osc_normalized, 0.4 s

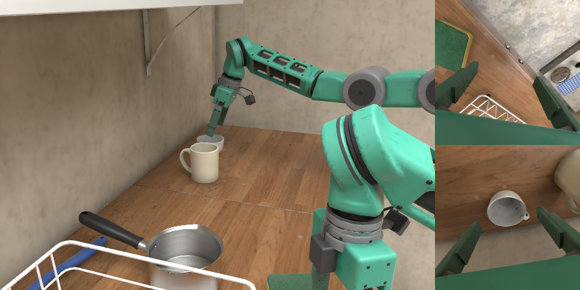R 472 -758 105, 28 -14 -95, 46 89 0, 104. L 475 31 87, 0 0 -100, 0 100 0, 104. Base. Camera 716 387 483, -20 -91 -35, -98 21 0

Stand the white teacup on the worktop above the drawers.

[0.010, -0.008, -0.015, 0.000, 0.000, 0.000, -1.00, 0.000, 0.000, 0.000, 0.000, 0.000, 0.000, -1.00, 0.000, 0.000, 0.000]
